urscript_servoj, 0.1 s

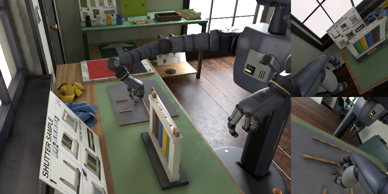R joints 75 47 -78 54 108 -111 -133, 519 -385 37, 0 0 -100, -80 60 0, 16, tips 15 25 124, 15 69 126, 6 43 74, -10 40 66, -22 39 60. L joints 108 65 -85 112 86 -76 33, 521 262 273, 0 0 -100, -96 27 0, 50, tips 15 -14 124, 24 -79 126, 7 -79 125, -10 -40 65, -21 -39 59. Torso joints 581. Base. Camera 1043 583 718, -44 -73 -52, -86 52 0
servoj([1.3053, 0.8159, -1.3558, 0.9429, 1.8787, -1.9436, -2.3140]) # right
rq_move(213) # right
set_thumb([0.015, 0.025, 0.124]) # right
set_index([0.015, 0.069, 0.126]) # right
set_middle([0.006, 0.043, 0.074]) # right
set_ring([-0.010, 0.040, 0.066]) # right
set_little([-0.022, 0.039, 0.060]) # right
servoj([1.8850, 1.1415, -1.4768, 1.9538, 1.4953, -1.3210, 0.5776]) # left
rq_move(121) # left
set_thumb([0.015, -0.014, 0.124]) # left
set_index([0.024, -0.079, 0.126]) # left
set_middle([0.007, -0.079, 0.125]) # left
set_ring([-0.010, -0.040, 0.065]) # left
set_little([-0.021, -0.039, 0.059]) # left
set_torso([0.581])
set_base([0.000, 0.000, 0.0000])

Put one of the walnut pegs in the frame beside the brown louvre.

servoj([1.2882, 0.8032, -1.3565, 0.9213, 1.8690, -1.9307, -2.3354]) # right
rq_move(228) # right
set_thumb([0.015, 0.028, 0.124]) # right
set_index([0.015, 0.065, 0.126]) # right
set_little([-0.021, 0.039, 0.060]) # right
set_middle([0.006, -0.079, 0.125]) # left
